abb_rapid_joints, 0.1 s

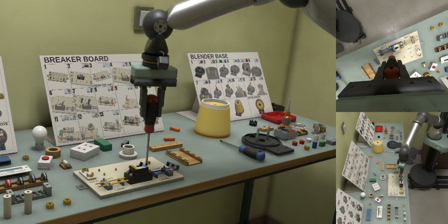R joints 8 53 23 65 -20 65 -98, 699 46 195, 0 0 -100, 92 39 0, 31. Torso joints 587. Camera 601 1122 500, 5 -96 -27, -99 -7 9
MoveAbsJ [8.0,53.4,22.9,65.0,-20.0,65.1,-98.3], vmax, fine, tool0;
g_MoveTo 31.4;
Set_torso [587.3];

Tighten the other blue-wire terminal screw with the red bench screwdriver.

MoveAbsJ [6.1,52.9,19.5,65.8,-17.7,63.6,-84.7], vmax, fine, tool0;
g_MoveTo 0.3;
